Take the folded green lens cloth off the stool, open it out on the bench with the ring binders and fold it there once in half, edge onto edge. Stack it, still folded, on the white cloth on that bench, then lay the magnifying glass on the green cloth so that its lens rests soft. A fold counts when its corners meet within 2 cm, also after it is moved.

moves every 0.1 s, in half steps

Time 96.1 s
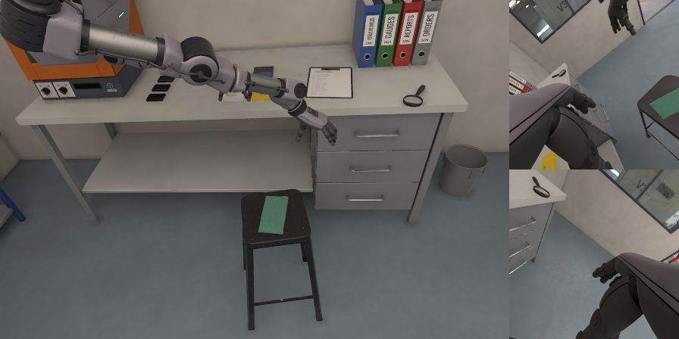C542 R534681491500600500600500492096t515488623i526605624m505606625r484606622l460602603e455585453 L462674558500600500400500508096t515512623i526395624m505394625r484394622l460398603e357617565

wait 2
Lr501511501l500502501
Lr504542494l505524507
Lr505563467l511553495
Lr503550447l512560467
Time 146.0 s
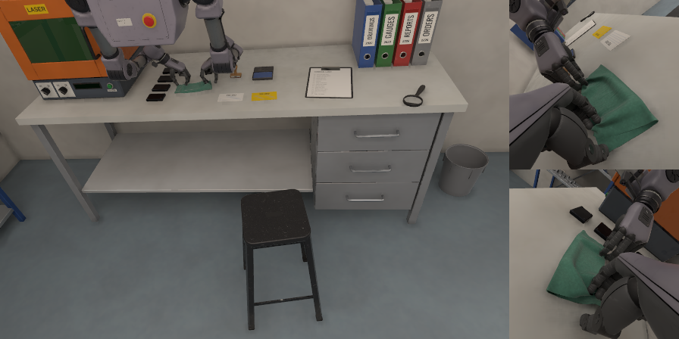C542 R420714675500600500401500512032t515523625i523570625m505570625r489540566l473538559e451653599 L379714677500600500400500498032t515477624i523429626m505430626r489460566l473463559e335655605

R502472501 L498472499
R502458501500504500500 L498462499500498500500
R502450499500506500500i500501500 L498456499500494500500
R508452494500512500500 L494454498500488500500
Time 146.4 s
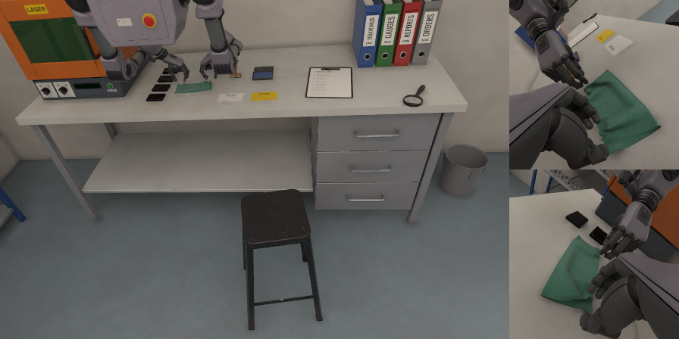C542 R421706675500600500401500514032t515523625i523570625m505570625r489540566l473538559e451654597 L379706677500600500400500497032t515477624i523429626m505430626r489460566l473463559e334655604

R510454492500520500500 L489454495500484500500
R513458489498526499500 L485456494500480500500
R515458490499530502500 L485456496500476500500
R519458491500532500500 L483456495500472500500
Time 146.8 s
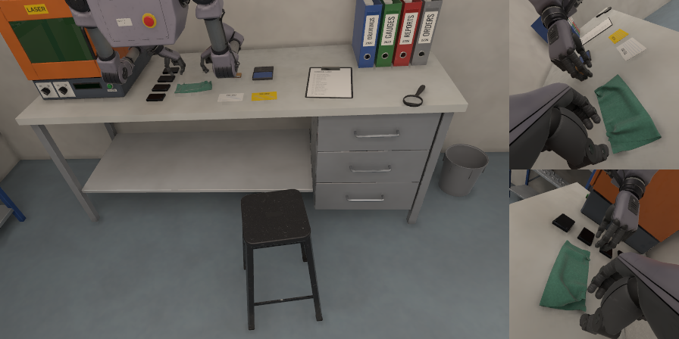C542 R423696673500600500405500532033t515523625i523571625m505570625r489540566l473538559e454656591 L376697676500600500402500482032t515477624i523429626m505430626r489460566l473463559e330656600

R520458489500530500500 L483458495500472500500
R515460490500528500500 L483460495500474500500
R515466490500526500500 L485464496500478500500
R512472493500522500500 L486472496500482500500
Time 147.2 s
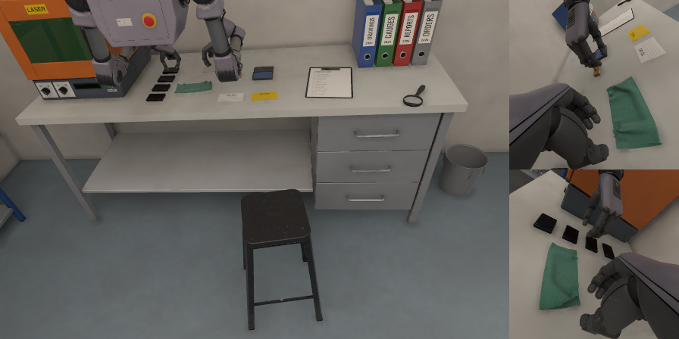C542 R427688671500600500414500551033t515523625i523571625m505570625r489540566l473538559e457657585 L372688675500600500407500464032t515477624i523429626m505430626r489460566l473463559e325656596

R510480494500516500500 L490478497500486500500
R504490499 L494488498500492500500
hold
R500500500
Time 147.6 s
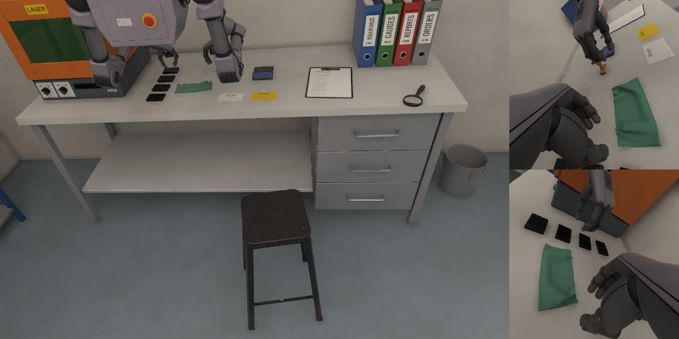C542 R428685670500600500418500557033t515523625i523571625m505570625r489540566l473538559e458657583 L371685675500600500409500458032t515477624i523429626m505430626r489460566l473463559e323656595

L500500500
Rt500502500i500498500m500498500 L502500501t500498500i500502500m500502500
R493506502500492500500t500506500i499495500m500495500 L506508502500504500500t500494500i499506500m500506500
R486514505500484500500i499495500m500495500 L514518502500510500500
R478520506499474502500t500505500i499494500m500495500 L518526503501516498500t500495500i499506500m500505500
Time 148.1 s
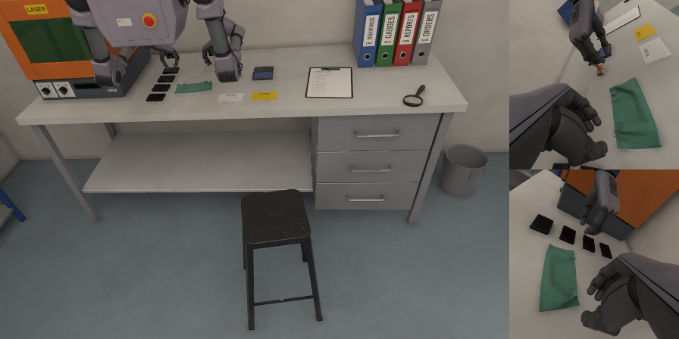C542 R426687671500600500413500550023t515528625i522566626m505565625r489540566l473538559e457657584 L373688675500600500407500462022t515472624i522435626m505435626r489460566l473463559e325656595

R473524507499470502500t501503499i500498499m500498499 L521530506501520498500t500498499i500502499m500502499
R469526506500466500500t501511497i500494498m500495498r500500498l500500499 L523532506500522500500t500491498i500505499m500505498r500500498l500500499
R469528508500464500500t500502500i500499500m500499500r500500501l500499500 L528536505500522500500t500498500i500501500m500501500r500500501l500500501
R469528508499464502500t500504499i500497500m500498500r500500499 L528540505501524498500t500497500i500502500m500502500r500499500l500499500
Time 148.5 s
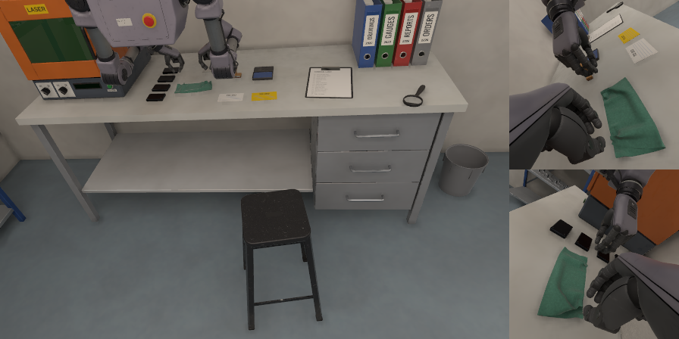C542 R420693672499600500404499527013t515534623i522562625m505562625r489540566l473538559e451656591 L378695676501600500403501477013t515467624i522438625m505439625r489460566l473463559e331656598

R469528508501464502500t501509497i500495499m500495498r500501498l500500498 L528540505501524498500t500503501i500499500m500499501r500500501l500500501
R469530508502464501500t500498500i500501500m500501500r500500501l500500501 L524542504501522498500i500499500
R469530508500464500500t499494502m500502501l500500501 L520546503500518500500
R469530506499464502500 L512544503500510500500m500499500
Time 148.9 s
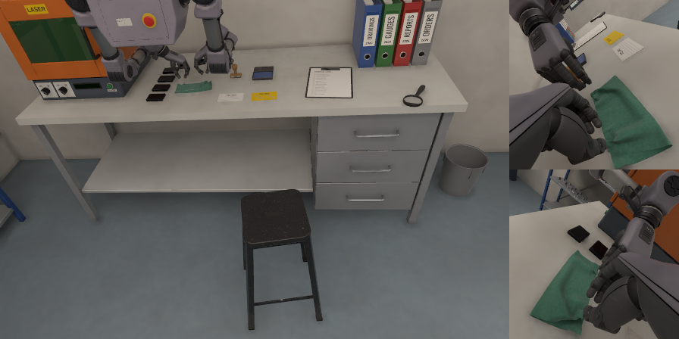C542 R413699674499600500400499500014t515533624i522562625m505562625r489540566l473537559e447653599 L383704677502600500400502492016t515469624i522438625m505438625r489460566l473463560e336656603

R471534507499468502500i500501501 L506540502500504500500
R481546503500478500500 L500534500
R491554502500490500500 L501530498
R498548499 L501524498
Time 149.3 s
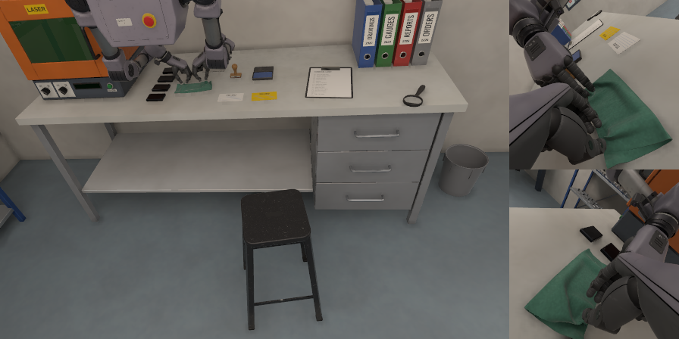C542 R410709675498600499401498487017t515531624i522562626m505562625r489540567l473537559e444651605 L383711677502600500400502493016t515469624i522437625m505438625r489460566l473463560e337655604

R500536500 L500518500
R500526500 L499514502
R500518500 L500510500
hold
